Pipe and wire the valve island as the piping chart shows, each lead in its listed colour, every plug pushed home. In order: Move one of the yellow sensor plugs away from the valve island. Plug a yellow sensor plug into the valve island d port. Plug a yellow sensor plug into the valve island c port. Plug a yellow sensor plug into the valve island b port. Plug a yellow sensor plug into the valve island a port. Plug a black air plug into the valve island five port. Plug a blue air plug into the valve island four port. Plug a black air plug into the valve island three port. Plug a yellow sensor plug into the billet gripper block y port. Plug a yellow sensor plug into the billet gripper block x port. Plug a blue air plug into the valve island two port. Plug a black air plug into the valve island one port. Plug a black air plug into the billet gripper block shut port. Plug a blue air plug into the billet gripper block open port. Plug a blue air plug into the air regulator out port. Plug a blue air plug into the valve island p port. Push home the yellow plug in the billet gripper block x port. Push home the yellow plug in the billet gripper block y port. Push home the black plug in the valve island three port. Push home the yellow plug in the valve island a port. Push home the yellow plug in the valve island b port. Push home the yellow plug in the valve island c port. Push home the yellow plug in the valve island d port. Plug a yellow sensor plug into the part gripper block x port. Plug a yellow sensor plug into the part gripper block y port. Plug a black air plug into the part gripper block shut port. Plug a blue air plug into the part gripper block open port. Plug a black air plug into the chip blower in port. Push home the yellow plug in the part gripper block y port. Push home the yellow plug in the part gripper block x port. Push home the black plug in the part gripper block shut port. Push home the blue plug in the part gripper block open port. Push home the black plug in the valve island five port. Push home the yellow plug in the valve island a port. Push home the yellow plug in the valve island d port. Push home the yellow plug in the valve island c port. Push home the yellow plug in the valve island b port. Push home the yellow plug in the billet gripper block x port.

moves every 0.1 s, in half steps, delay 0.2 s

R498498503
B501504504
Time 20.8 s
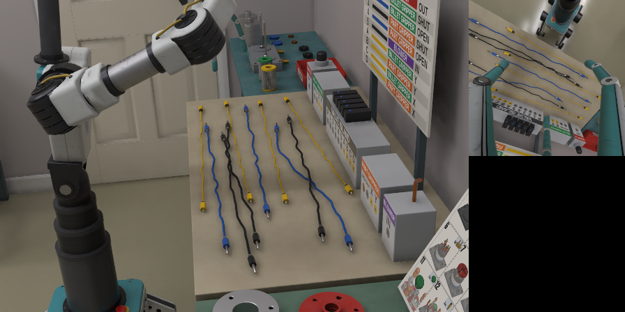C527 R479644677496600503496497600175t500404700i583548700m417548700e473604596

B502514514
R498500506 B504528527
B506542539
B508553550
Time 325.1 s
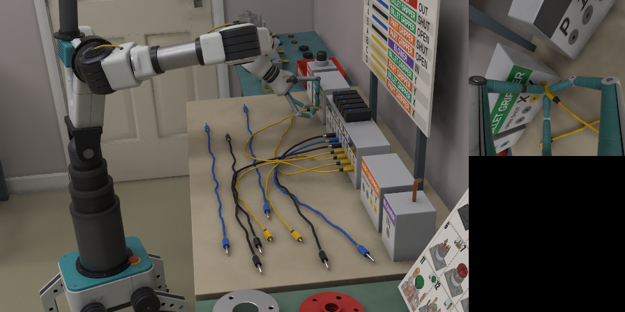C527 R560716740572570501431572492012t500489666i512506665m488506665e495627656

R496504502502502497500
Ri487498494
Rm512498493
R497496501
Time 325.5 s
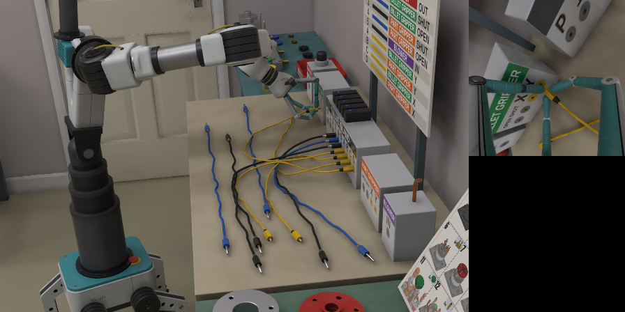C527 R560717740573568502432573494012t500489666i512506665m488506665e495628656

Ri487498493
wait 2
R499498502
R502498501t500502499i484496491m515496491
R506496502t500507496i479494487m520494487
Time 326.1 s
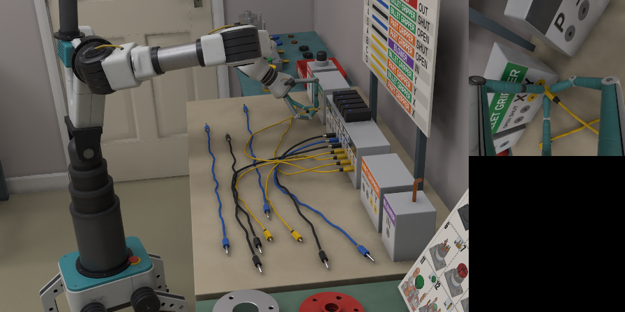C527 R560717740573568502432573494012t500489666i512506665m488506665e495629656

R506494502m520493487
R506492502t500507497
R505492503
R505490503m520494488
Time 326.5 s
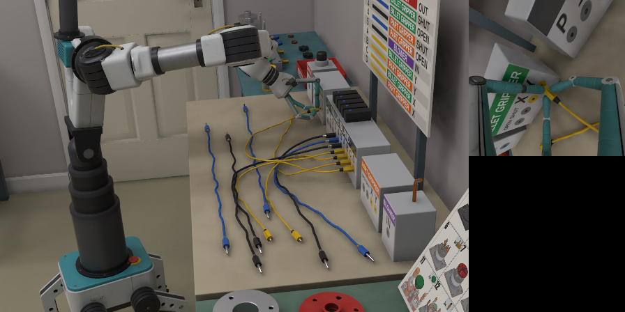C527 R561717740573568501432573494012t500490665i512506665m488506665e495629656

Rt500505498i480494488
R503492502m519494488
hold
Rt500503498i481494489m518494489
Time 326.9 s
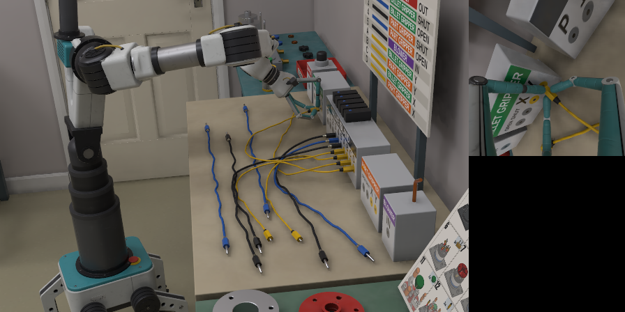C527 R561717740573568501432573494012t500491666i512507665m488507665e495629656

hold
Rt500502499i482495490
Rm518495489
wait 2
R503492502
R503492502499500497500t500504498i478492486m522492486
R504490501500500493500t500508496i475490483m525490483
R506488502501500491500t500508495i474490482m525490482
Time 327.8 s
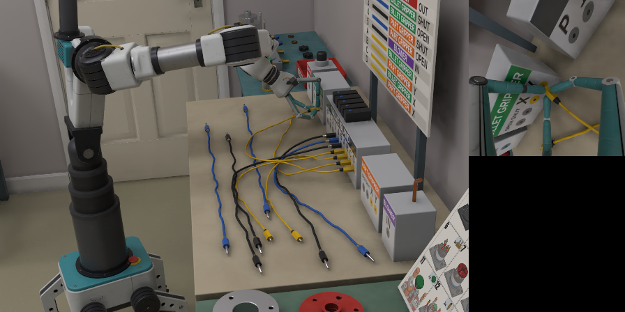C527 R561716740573568501432573494012t500491666i512507665m488507665e495629656

R506488502501500491500i475490483
R506488502500500493500i475491484m524491484
R509486501
R512486503
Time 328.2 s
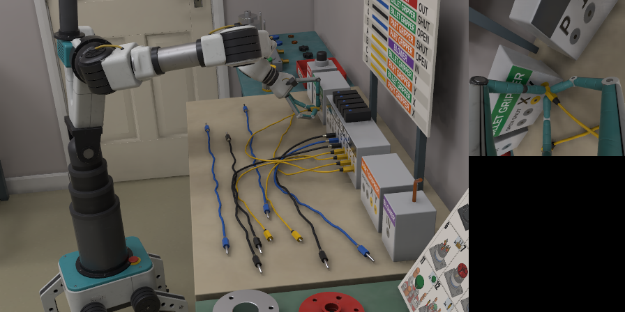C527 R562716740576565502435576494011t500491666i512507664m488507664e495629656

R515486503i476491485e499494504
R517486504
R517488504
R515488503
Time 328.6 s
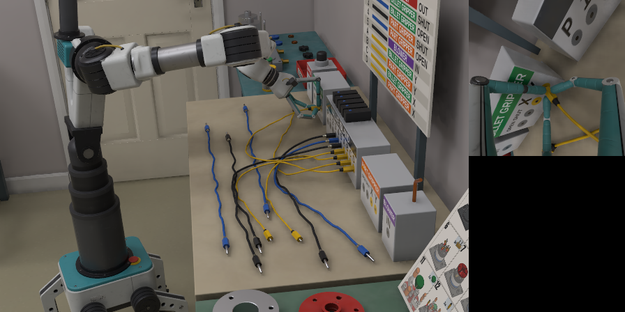C527 R563715740577564502436577494011t500492666i511508663m488507663e495629657

R515488503t500512489i479486489m521487489
hold
hold
hold
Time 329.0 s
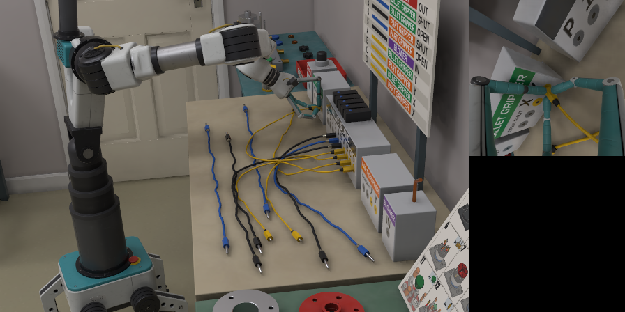C527 R563715741577563502437577494011t500493665i512509663m488507663e495628657

hold
R508490503
R506490502t500508493i481489489m519490489
R502492501t500505496i484491492m515493492
R500494500t500503497i489494495m511495495
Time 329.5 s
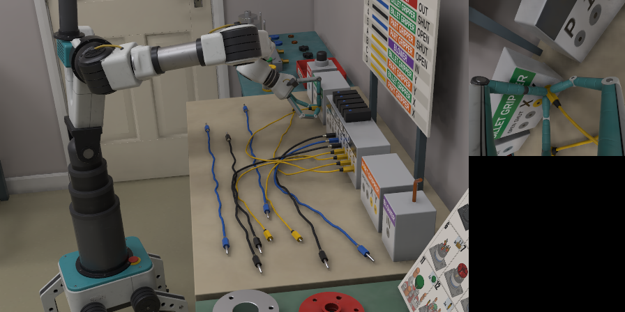C527 R564715741579562502439579494009t500494663i512507664m488505665e495629657

R499496502t500501499i496498499m504498499
Rt500500499i500501500m500501500
R497494501t500499500i501501500m499501500
R494496501t500498500i501501500m499501500
R488496499m499501500
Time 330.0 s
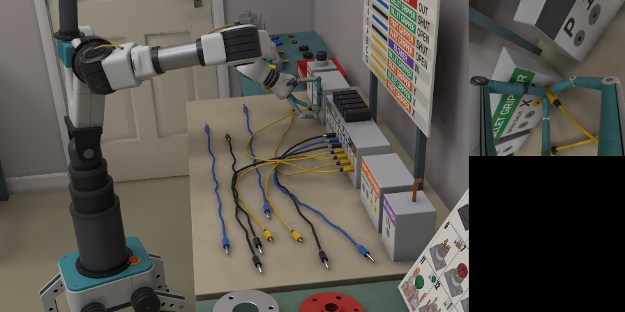C527 R564715741578562502438578494009t500494663i513506665m488505665e495629657

R482496498i500501500
R481494497
R482496498
R488496499i499499500
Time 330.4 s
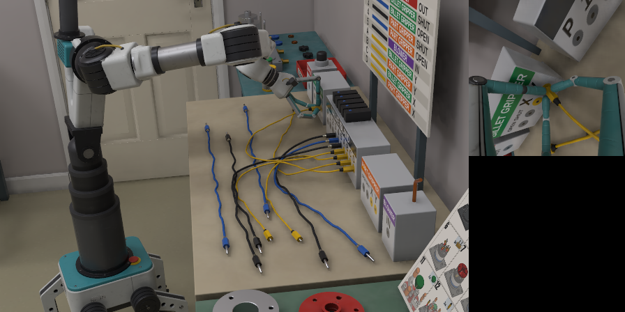C527 R562715740577563502437577494013t500492663i514507665m487506665e495628657

Ri498499500
hold
Rt500495504i500500502m501501502
Rt500496504i500500501m501501501
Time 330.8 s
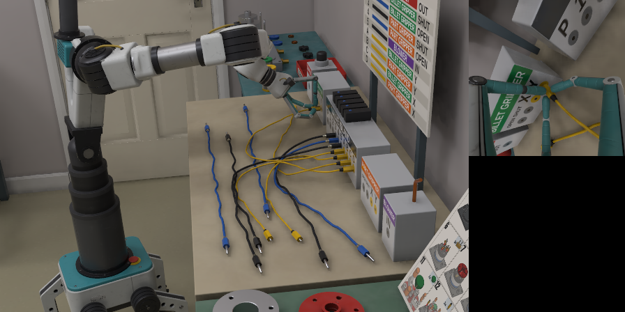C527 R560715740577564502437577494012t500492663i513507665m486506666e495628656

Rt500501501i496498499m505499499
Rt500510494i489494493m512494493
R497498501t500516489i481489487m519490487
Rt500513490i479489486m521490486
